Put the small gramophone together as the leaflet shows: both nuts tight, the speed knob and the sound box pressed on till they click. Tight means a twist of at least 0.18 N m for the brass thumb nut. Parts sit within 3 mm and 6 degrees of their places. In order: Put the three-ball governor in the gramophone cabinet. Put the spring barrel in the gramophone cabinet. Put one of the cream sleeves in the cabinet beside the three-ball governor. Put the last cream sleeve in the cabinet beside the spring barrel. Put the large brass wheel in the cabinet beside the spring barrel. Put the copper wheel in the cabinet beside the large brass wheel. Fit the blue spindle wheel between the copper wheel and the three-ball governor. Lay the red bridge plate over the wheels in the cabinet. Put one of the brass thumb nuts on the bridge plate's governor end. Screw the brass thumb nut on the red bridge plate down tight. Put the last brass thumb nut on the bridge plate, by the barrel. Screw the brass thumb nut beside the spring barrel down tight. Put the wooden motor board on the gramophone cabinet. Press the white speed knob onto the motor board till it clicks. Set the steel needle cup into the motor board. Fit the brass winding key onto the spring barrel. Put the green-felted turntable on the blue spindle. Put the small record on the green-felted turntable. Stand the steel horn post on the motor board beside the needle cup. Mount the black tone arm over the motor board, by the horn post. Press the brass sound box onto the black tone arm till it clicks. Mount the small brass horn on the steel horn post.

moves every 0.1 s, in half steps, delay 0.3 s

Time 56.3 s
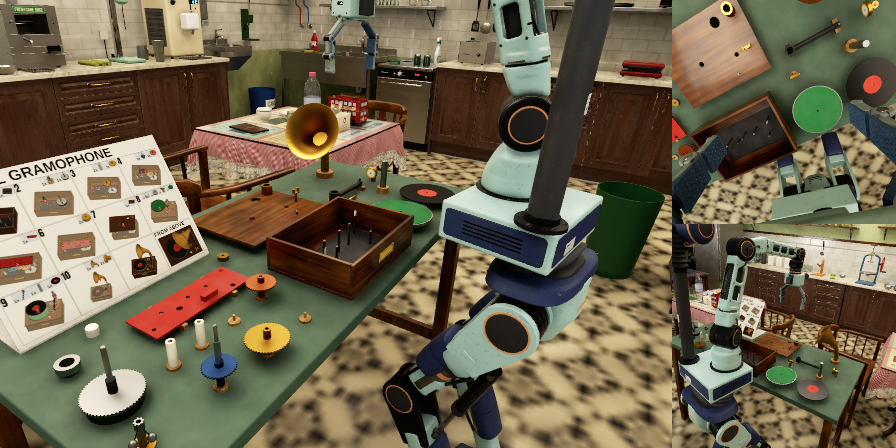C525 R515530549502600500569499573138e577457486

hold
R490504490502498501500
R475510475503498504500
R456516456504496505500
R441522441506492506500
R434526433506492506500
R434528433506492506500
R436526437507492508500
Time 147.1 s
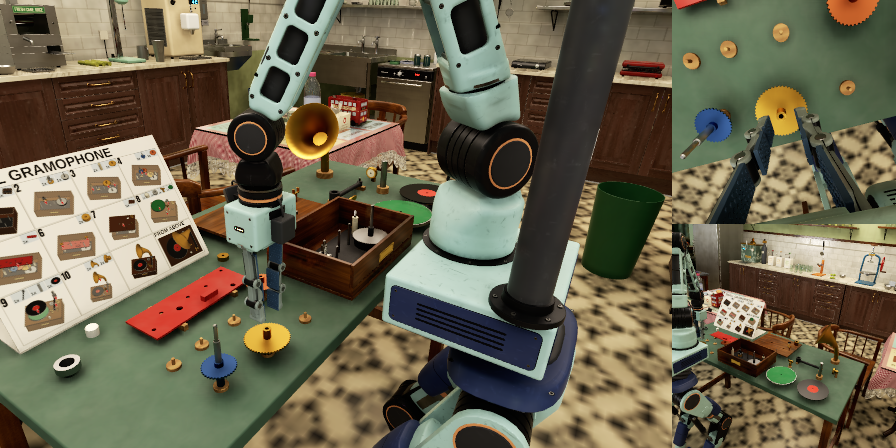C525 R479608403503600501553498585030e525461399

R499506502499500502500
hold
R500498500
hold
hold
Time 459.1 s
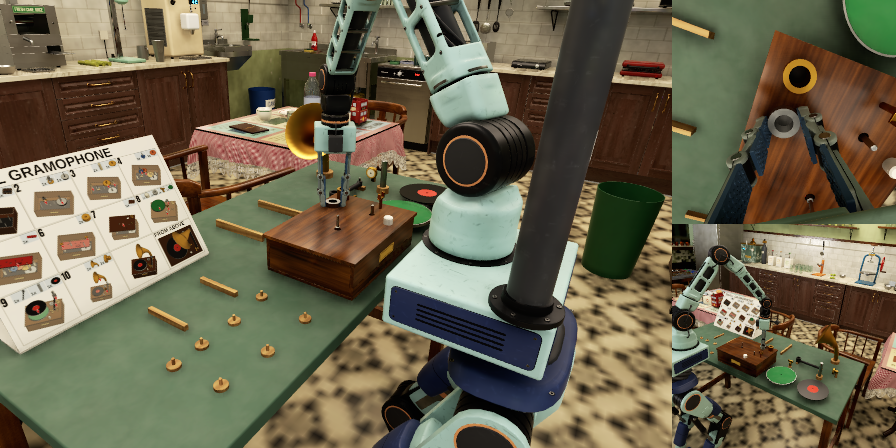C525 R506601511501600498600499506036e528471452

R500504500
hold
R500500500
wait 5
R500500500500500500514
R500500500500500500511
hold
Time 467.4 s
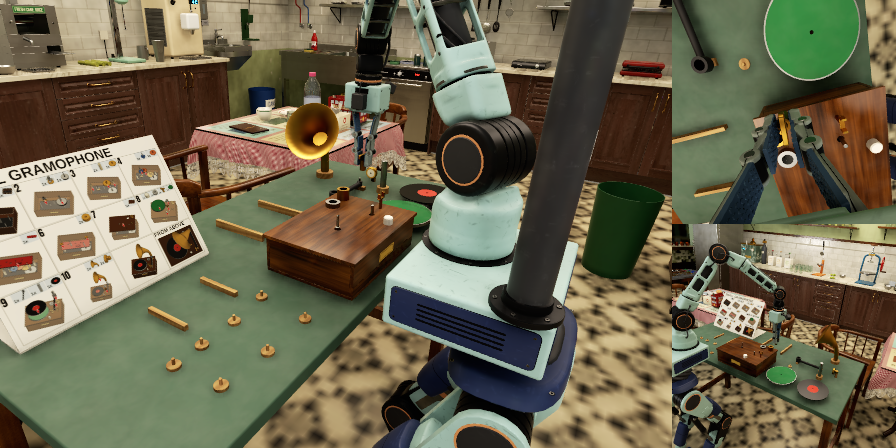C525 R525581529499600499585500448015e534469454

R514502419
R512506422
R509524446
R505546469
R502548488
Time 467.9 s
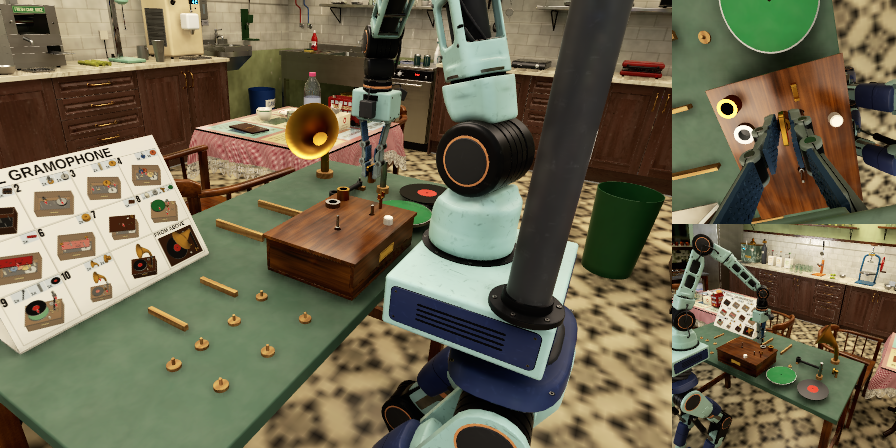C525 R529581506499600499585500448015e542460438

R501534498
R500514500
hold
hold
hold
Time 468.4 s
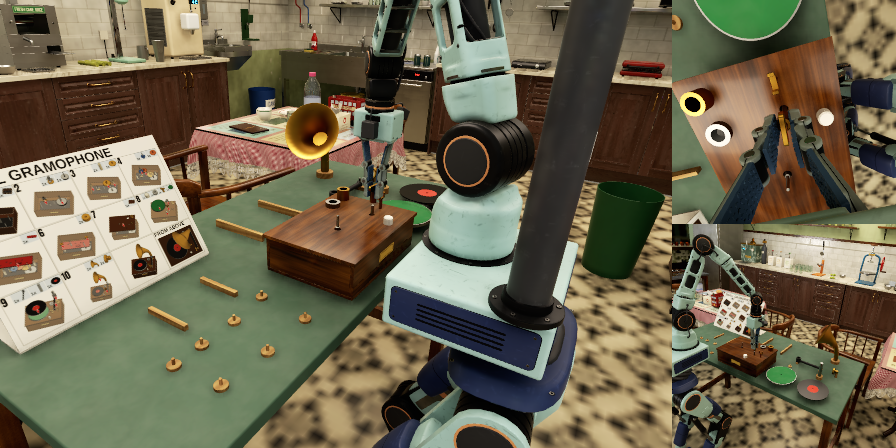C525 R530590500500600498585499448015e541460438

hold
R500504500
R500506500
R500508500
R500510500
R500508500
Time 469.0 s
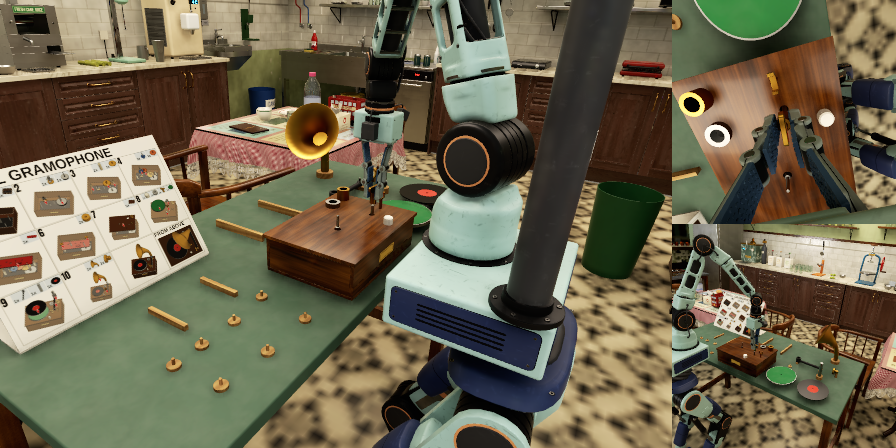C525 R530591500500600498585499448015e541460438

R499506502500502500500
R499506502
hold
R500504500
R500506500
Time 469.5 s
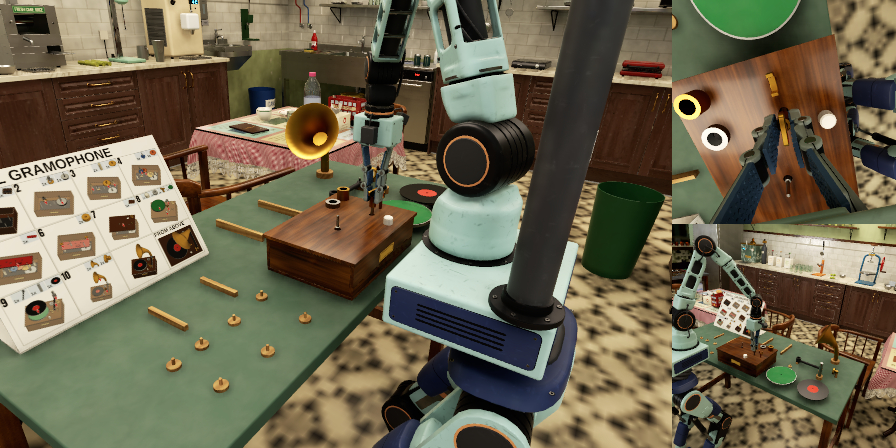C525 R530593500500600498585499447015e540461439

R500506500
R500506500
R500508500
R500510500
R500510500
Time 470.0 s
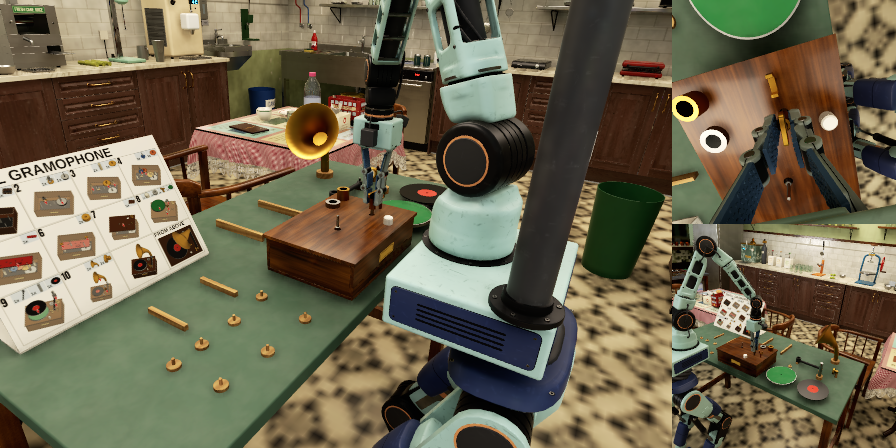C525 R530594500500600498585499447015e539461440

R500510500
R500510500
R500508500
R500508500
R500506500
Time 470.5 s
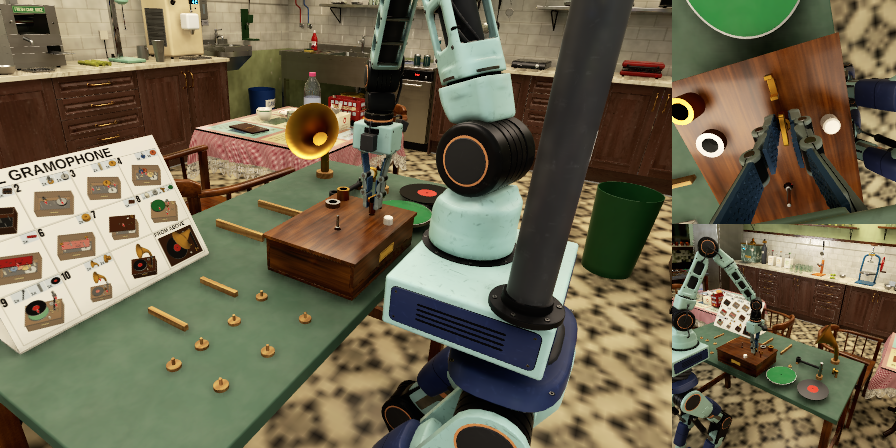C525 R530597500500600498585499447015e538462442

R500500500
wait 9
R500502500
hold
hold
R500504500
hold
R500500500
hold
hold
hold
hold
hold
R500500500500500500514
R500500500500500500511
hold
hold
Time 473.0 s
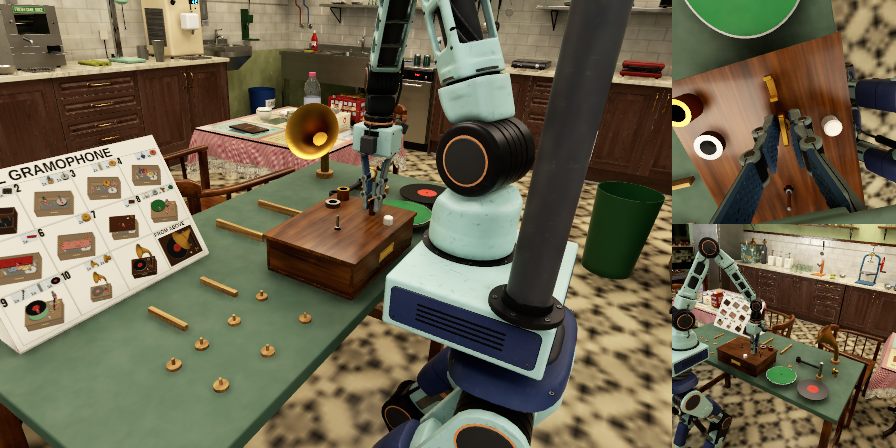C525 R530598500500600498585499447015e537463443

hold
hold
R500484500
R500466500
R500450500
R500440500
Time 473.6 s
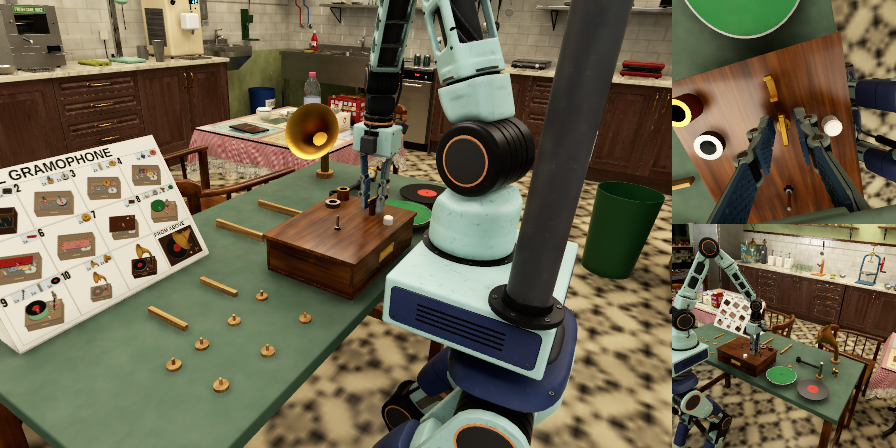C525 R530598500500600498585499447026e537463443

R500436500
R497438501
R499454502
R499472502
R500488500
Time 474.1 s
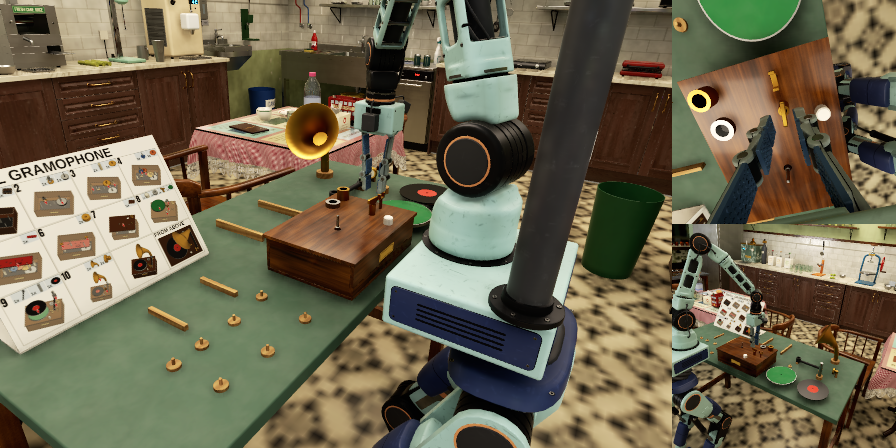C525 R530584500499600498585500447026e544458434

hold
R500500500
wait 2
B497498500
B491494500
B484489500
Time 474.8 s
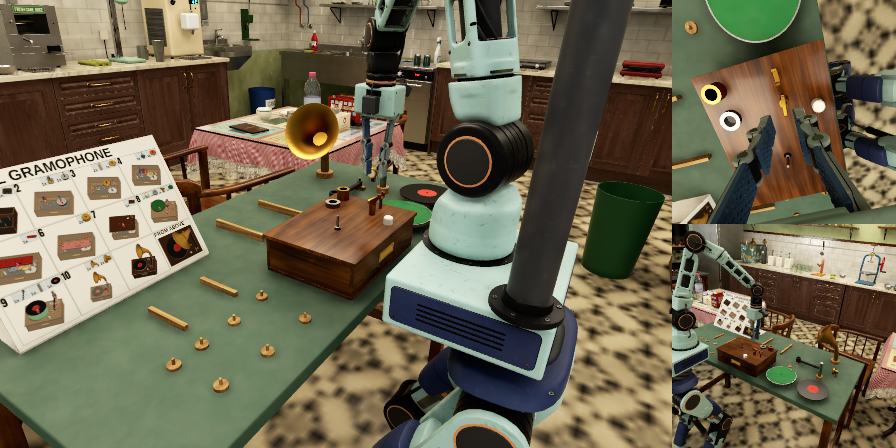C525 R530577500500600498585499447026e547457430

B477485501
B472482501
B467478501
B461475500
B456471501
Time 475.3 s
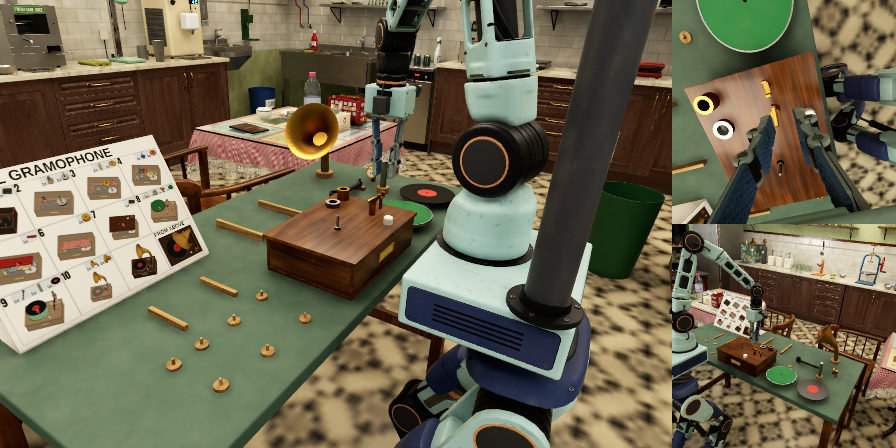C525 R537577501500600498585499447026e554457431

B453469501
B450467501
B447465501
B445464501
B444463501
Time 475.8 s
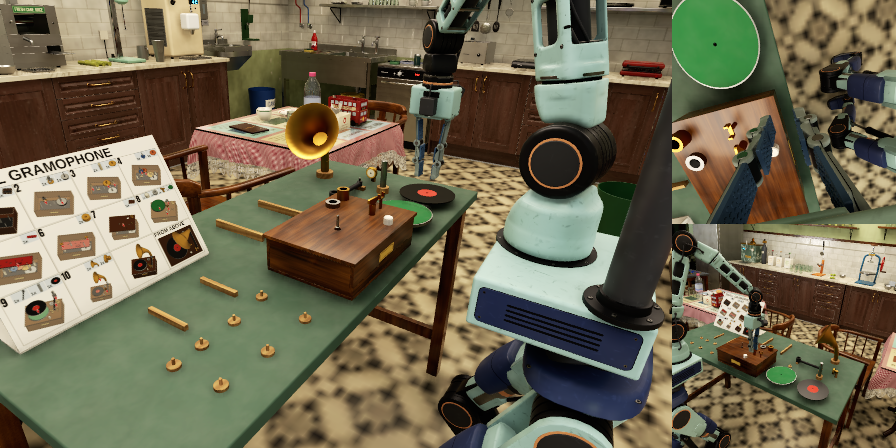C525 R563577501500600498585499447026e581457431

B444463501
B444463501
B444463501
B446465501
B449466501
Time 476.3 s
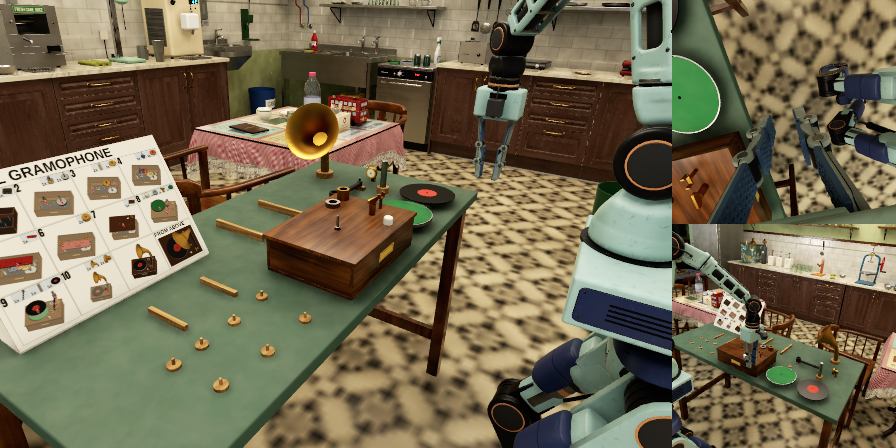C525 R599577503500600498585499448026e617457433

B453469501
B456471501
B460474501
B465477501
B470480500
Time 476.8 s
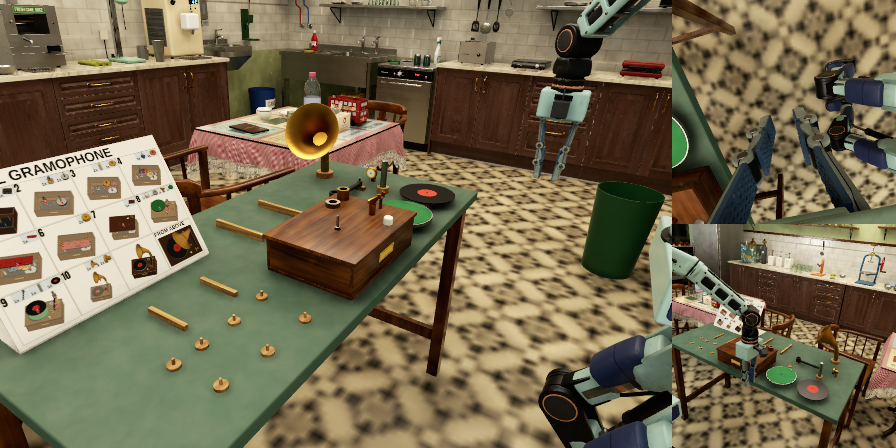C525 R634577504500600498585499448026e652457434

B476484500
B482488500
B489493501
B495497501
hold
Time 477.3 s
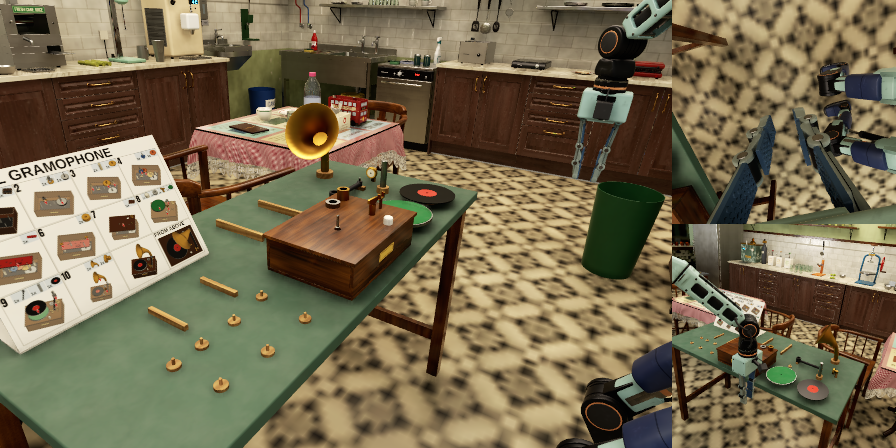C525 R656577505500600498585499448026e674457435

hold
hold
hold
hold
R499502502
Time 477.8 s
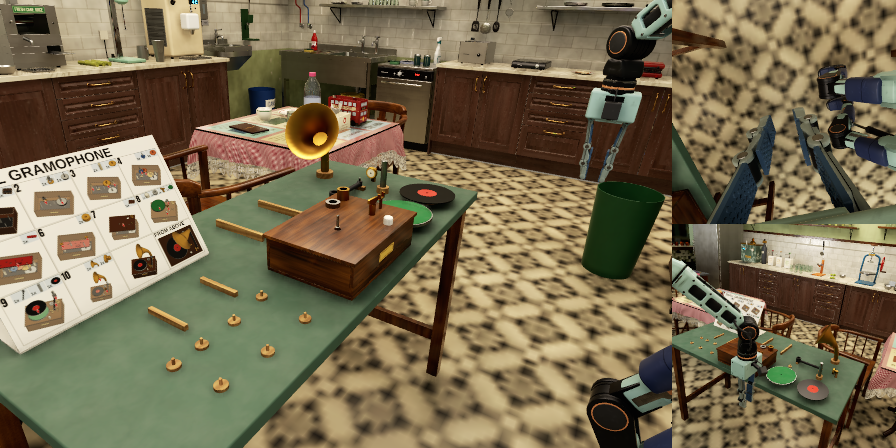C525 R659577505500600498586499448026e677457435

R498504508503500499500
R497510519507500499500
R496516529510502498500
R494522540515502497500
R491526550518500496500
R488530557522500498500
R481532565525500500500e477514526
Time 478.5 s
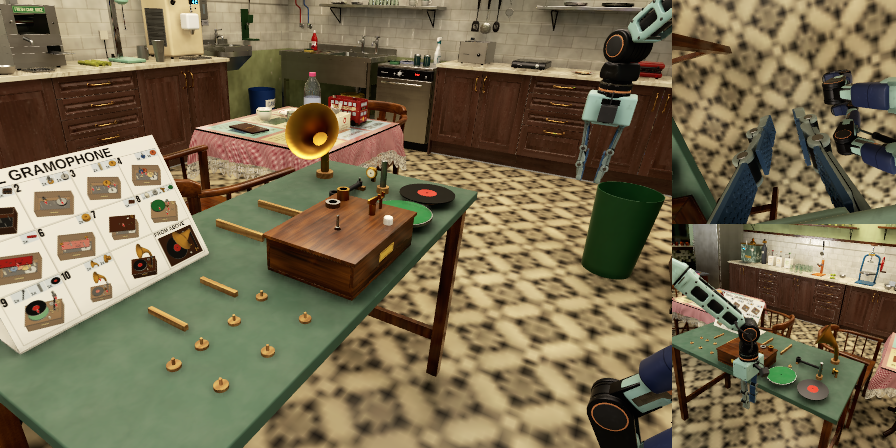C525 R659579509500600502585501448026e675458437

R477536569528498499500
R472536574530498503500
R462538575533496506500e467524537
R456538574532494508500
R448538572533492511500
